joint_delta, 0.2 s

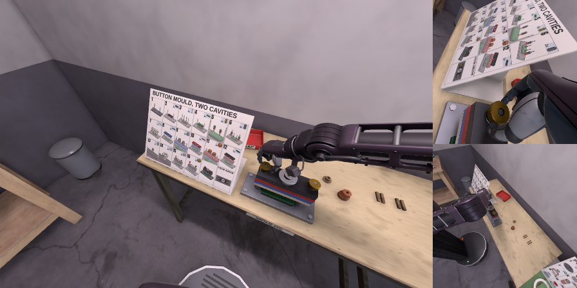R joints 115 27 -127 112 -93 24 -156, 463 18 153, 1 0 -100, 46 89 0, 19, tips 13 17 104, 13 61 106, 6 36 62, -8 33 55, -18 33 50. Torso joints 681. Base. Camera 124 33 563, 63 30 -72, 43 -90 0

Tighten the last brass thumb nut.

R500500500500500500500483t500507499i500490498m500500500r500501499l500500499 B500500500
